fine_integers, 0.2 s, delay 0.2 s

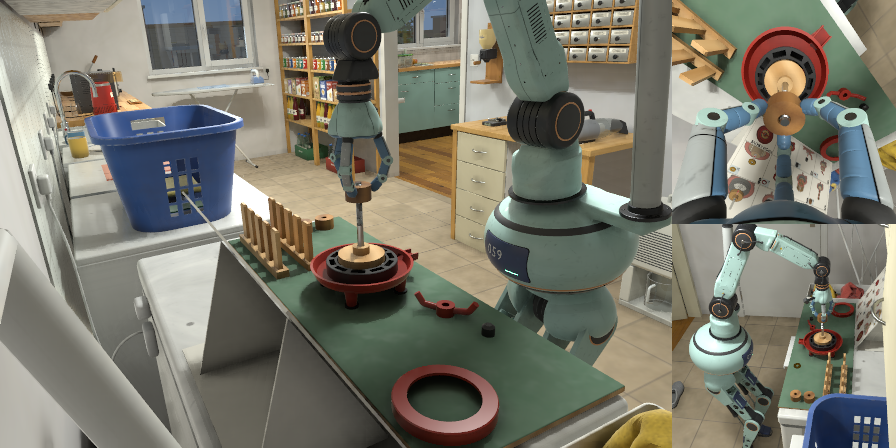R 450 59 217, 0 0 -100, -28 96 0, 41, tips 0 -30 146, 26 14 146, -24 13 146. Base. Camera 809 881 473, -33 -88 -34, -93 37 -6
45046,5915,21686,-4446,31065,-70,4133,0,-2964,14632,2557,1408,14616,-2357,1349,14624,0,0,0

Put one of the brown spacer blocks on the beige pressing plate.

45067,5876,16143,-4440,31054,-75,2671,0,-1882,14273,1289,540,14073,-1171,626,14128,-20,-16,0
